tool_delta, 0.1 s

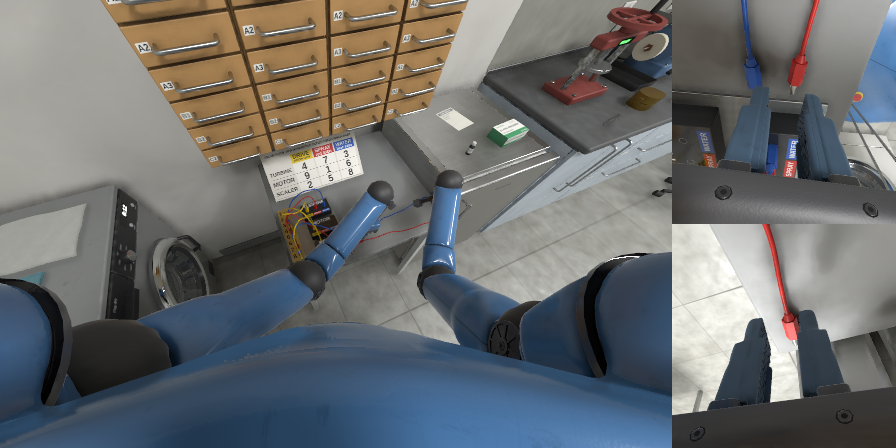R 401 746 471, 24 97 6, -26 1 97, 24. L 87 732 388, -18 98 -5, 29 0 -96, 24. Base. Camera 794, 0 86 50, 100 0 0

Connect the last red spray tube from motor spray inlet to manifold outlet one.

R485503504498493497500 L511507511500494501500
